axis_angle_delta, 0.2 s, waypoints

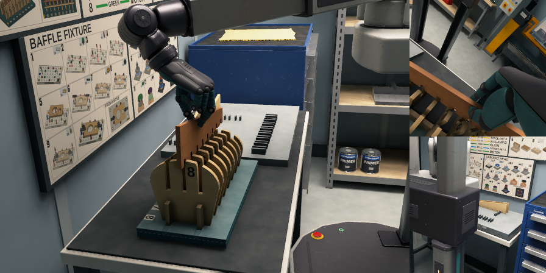R 532 467 216, 0 -3 -100, -100 8 0, 4, tips 15 37 122, 24 57 122, 6 56 123, -8 29 64, -17 31 56. Base. Camera 370 1339 518, 16 -92 -36, -99 -15 -4

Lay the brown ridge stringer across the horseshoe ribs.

position: 0.0 0.0 -0.4; rotation: 0.00 0.07 -1.00 0.5; gripper: 0.0; thumb: 0.2 2.0 -0.9; index: -0.1 -0.7 -0.2; middle: 0.0 -1.1 -0.6; ring: 0.0 0.0 -0.1; little: 0.1 -0.1 0.1
base: 0.0 0.0 0.0
